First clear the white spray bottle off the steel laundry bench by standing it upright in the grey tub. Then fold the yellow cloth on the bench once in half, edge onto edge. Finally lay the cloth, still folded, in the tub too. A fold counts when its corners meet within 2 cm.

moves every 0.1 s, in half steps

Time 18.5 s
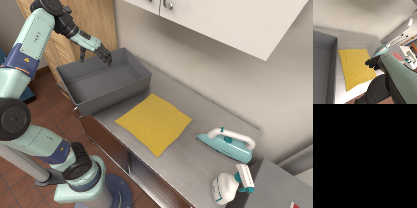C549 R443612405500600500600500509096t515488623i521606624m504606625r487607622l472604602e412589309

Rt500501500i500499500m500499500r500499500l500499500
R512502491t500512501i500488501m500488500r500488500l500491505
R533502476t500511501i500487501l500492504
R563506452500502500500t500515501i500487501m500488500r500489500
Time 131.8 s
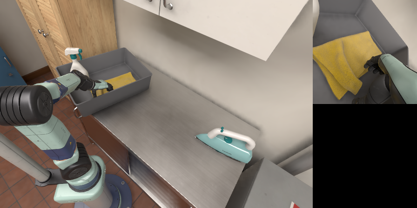C549 R435687425509600501558493581080t515499624i521594625m504594625r487594622l473594607e424587318

R522500515507506488500l499502499
R520500516507506488500
R520500516507506488500
R520500514507506488500
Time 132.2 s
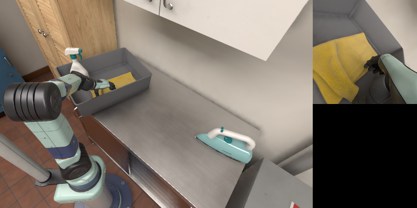C549 R438687427516599505560487579080t515499624i521594625m504594625r487594622l473592608e429587322

R515500511
hold
hold
hold
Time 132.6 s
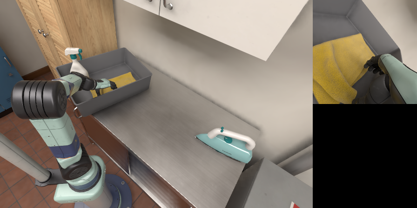C549 R440687429519598506561483578080t515499624i521594625m504594625r487594622l473592608e432587324

hold
R497516497
R497530495
R500538500
R506534507e550508538
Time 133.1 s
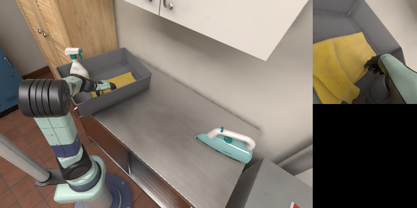C549 R440691428519598506561483578080t515499624i521594625m504594625r487594622l473592608e435588327

R511528512e550510538
R513520513
R512514509
hold
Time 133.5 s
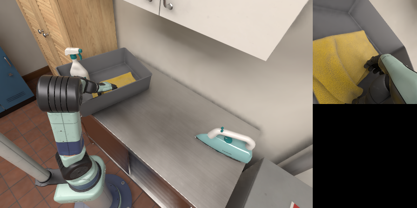C549 R441694430519598506560484578080t515499624i521594625m504594625r487594622l473592608e442589332

hold
R500500502
hold
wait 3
R500504500
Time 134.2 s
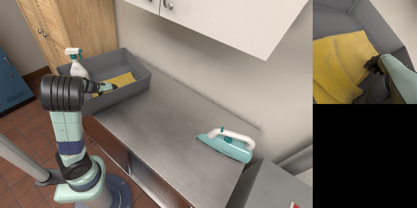C549 R442695430519598506561483578080t515499624i521594625m504594625r487594622l473592608e443589332

R500506500
R500510500
R500510500
hold
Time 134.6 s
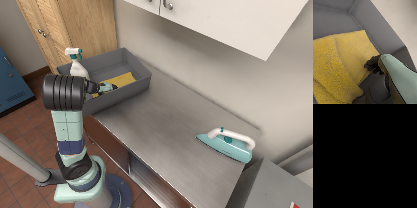C549 R442696430519598506560484578080t515499624i521594625m504594625r487594622l473592608e443589333

R500500500
hold
Rt501500501
hold
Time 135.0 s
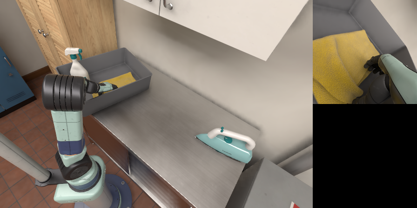C549 R442695430518598506561484578080t515499624i521594625m504594625r487594622l473592608e444589333

hold
Rt501500500
hold
R497502497
R492500494
R486502491
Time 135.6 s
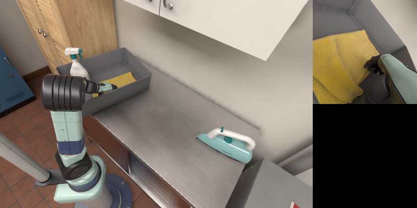C549 R441695430518598506561484578079t515500625i521594625m504594625r487594622l473592608e443589333

R481502490
R479504489
R479504489t502499500
R481506488
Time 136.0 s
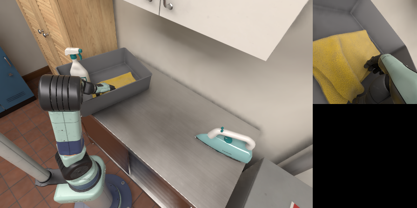C549 R438695428519598506561484578078t514501625i521594625m504594625r487594622l473592608e442589332

R483506490t502498499
R488504493t502497499
R493504496
Rt502495500
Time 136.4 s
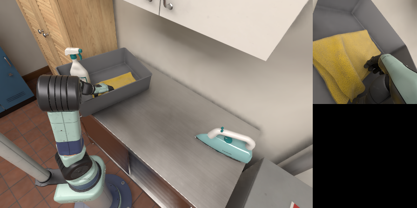C549 R436696427518598506560484578078t515501624i521594625m504594625r487594622l473592608e441589332

Rt502495500
hold
Rt503495500
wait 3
R498504499
R495504495
R490502492
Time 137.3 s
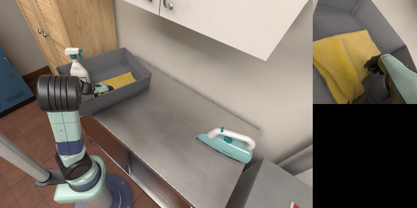C549 R436696427518598506561484578080t515499625i521594625m504594625r487594622l473593608e441589332

R485504489
R483504490
R483504490t502498499
R488504491
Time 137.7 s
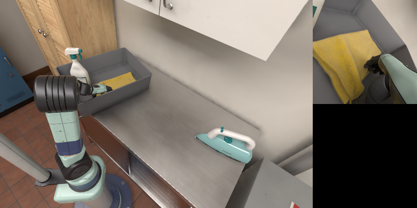C549 R434696426518598506560484578080t515499624i521594625m504594625r487594622l473593608e440589331

R492504492
hold
Rt501498500
hold
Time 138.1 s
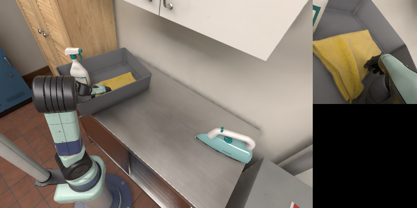C549 R433696425518598506561484578080t516499624i521594625m504594625r487594622l473593608e439588331

hold
R500496498
R499490496t501497500
R499482494
R501474494t500499500
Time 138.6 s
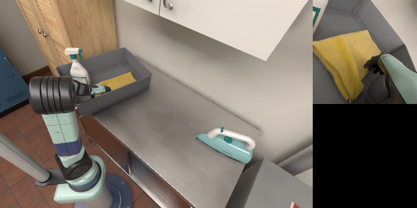C549 R432695425518598506561484578082t516497624i521594625m504594625r487594622l473593608e437588329

R502462491t499501500
R504454489t499502500
R502450489
R502452489
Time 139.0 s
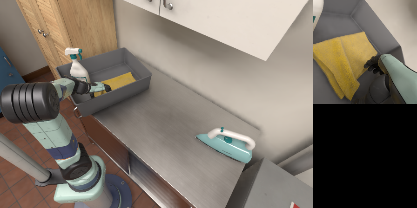C549 R433688423519598506561484578081t516498624i521594625m504594625r487594622l473593608e426587320

R501466494t499501500
hold
R500492498
hold
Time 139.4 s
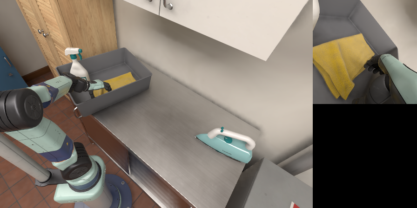C549 R433684422519598506561483578080t515499624i521594625m504594625r487594622l472593608e418588314

hold
hold
R495500503500492500500
R489502507499482502500
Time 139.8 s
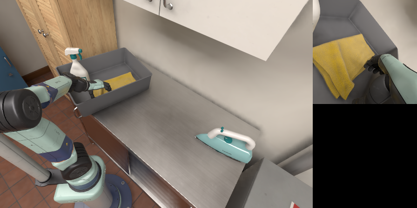C549 R432684422519598507559483579080t515499624i521594625m504594625r487594622l472594608e418588314

R482504512497468505500
R479504515497460507500
R475504516497454507500
R473504517497450507500
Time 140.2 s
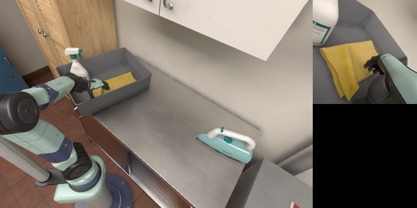C549 R429685424514599508542487590080t515499624i521594625m504594625r487594622l472594608e417588312

R474506519497448507500
R474508519496448507500
R475512518496448507500
R475514516496450507500
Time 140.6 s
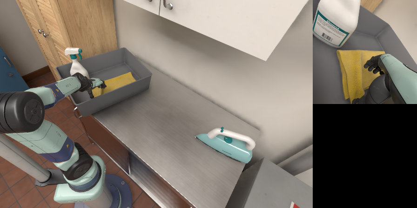C549 R424686427508599508516491598080t515499624i521594625m504594625r487594622l472594608e420588313

R475516518496450507500
R475516518497450507500
R477518518497450507500
R479518515497452507500
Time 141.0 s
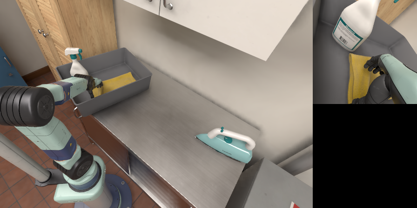C549 R420689430502600507490493599080t515499624i521594625m504594625r487594622l472594608e425587318

R483516514497458505500
R484512512499466504500
hold
R495504503
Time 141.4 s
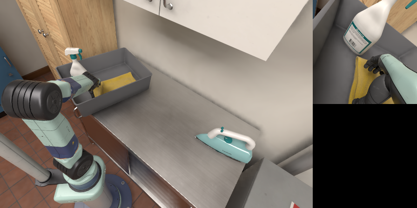C549 R418691431499600506473493596080t515499624i521594625m504594625r487594622l472594608e428587323

hold
hold
hold
R500514502500500498500
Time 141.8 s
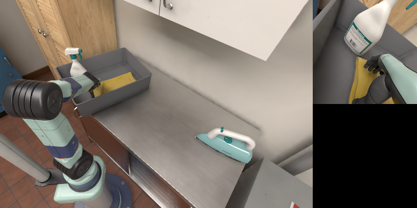C549 R418691431498600507472493596080t515499624i521594625m504594625r487594622l472594608e429587324

R501526504499502496500
R501532504
R500530502501502496500
R500520502501502498500
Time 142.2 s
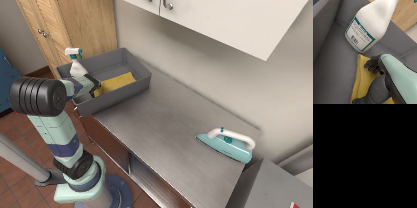C549 R418695432500600506473494596080t515499624i521594625m504594625r487594622l472594608e430587327

hold
hold
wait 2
R500502500
R500506500t500500501
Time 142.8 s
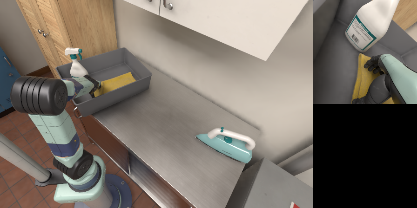C549 R418696432501600507474494596080t515499624i521594625m504594625r487594622l472594608e431587327

R500508500
R500510500
R500500500t501501500l500502499
hold
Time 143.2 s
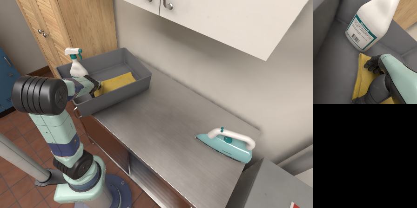C549 R418696432501600506474494596080t515500625i521594625m504595625r487594622l473593608e431587328

hold
hold
hold
hold
R499502502500498500500t500496500i500503500m500503500r500504500l499506498
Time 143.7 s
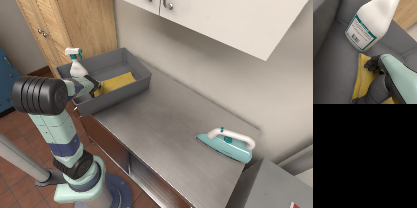C549 R418696432501600507474494596080t515499625i521595625m504595625r487594622l473593608e431587328

R497504505500496500500t500487498i500511499m500512500r500510500l499509496
R495504505500494500500t500485497
R494502508500494500500t500486496r500507500l500507496
R494502508500492500500m500504500r500504500l500504498
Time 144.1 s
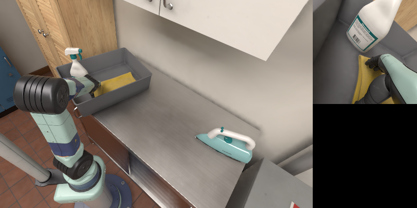C549 R418697433501600506471494595096t515485622i521605624m504606625r487605622l472602603e431588329

R494500508500492500500t501495497
R493502506500492500500t500499499
R493500506500494500500t500504502m501501499
R495500505500494500500t501505503m501500499
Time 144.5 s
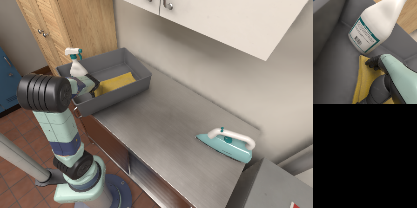C549 R417697434501600506467494594096t515484621i521606624m504607625r487607622l472604602e433588330

R495500505
R497500505500496500500t500503501
Rt499503501
Rm500499501
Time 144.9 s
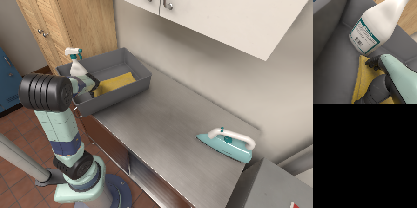C549 R416697434501600506465494594096t516487623i521606624m504607625r487607622l472604602e433588331

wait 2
Rt499502501
hold
R502494500
R501480498m500500499
R505470497500496500500
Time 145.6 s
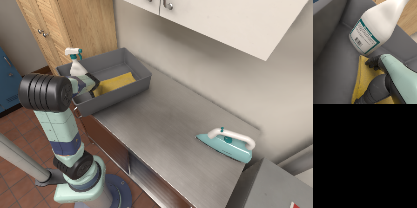C549 R416696434501600506465495594096t514489623i521606624m504606626r487607622l472604602e433588331

R507468496500488500500t500499500
R515476492498478500500
R520484489496468501500
R523490486494460501500t501499500m500500501
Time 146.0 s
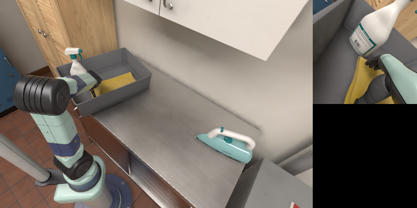C549 R418692433500600506459495591096t515488623i521606624m504606625r487607622l472604602e432588328

R527492483494456501500
R527494483494458501500
R523494486496464501500
R516496490498474500500
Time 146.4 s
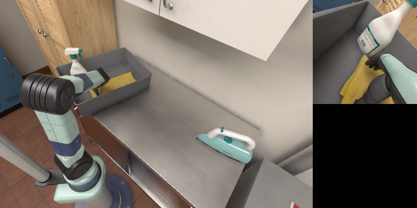C549 R422691431499600503438497578096t515488623i521606624m504606626r487607622l472604602e435588330

R509498494498484500500
hold
hold
hold
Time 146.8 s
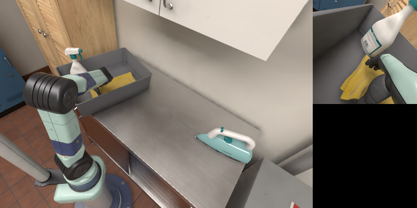C549 R423690430499600502432498574096t515488623i521606624m504606626r487607622l472604602e436588331

hold
R500508502500506498500
R500518502501512498500
R500524502501516498500
R500526502501514498500
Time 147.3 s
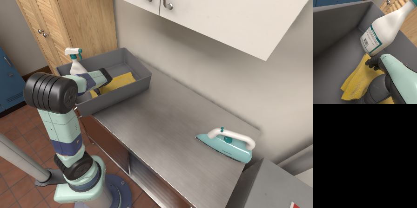C549 R423692430500600502436498577096t515488623i521606624m504606626r487607622l472604602e436588331

R499524502502510500500
R498522500
R498516500
hold
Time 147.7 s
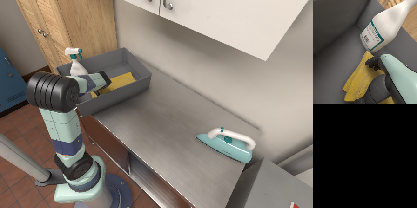C549 R423696430500600503439498579096t515488623i521606624m504606626r487607622l472604602e437588332

R500504500
hold
hold
hold
R496500501500506500500t500511501i500484501m500488499r500488500l500491505
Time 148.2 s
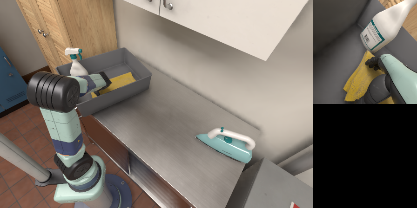C549 R423696430500600503439498579096t515488623i521605624m504606626r487607622l472604602e437588333

R492500502500510500500
R490502502500514500500t500515501i500486501m500489500r500489499l500491504
R491502504500512498500t499511500m500494500r500490499l500494503
R493502506t499506500i500496500m500494500r500496500l500495502
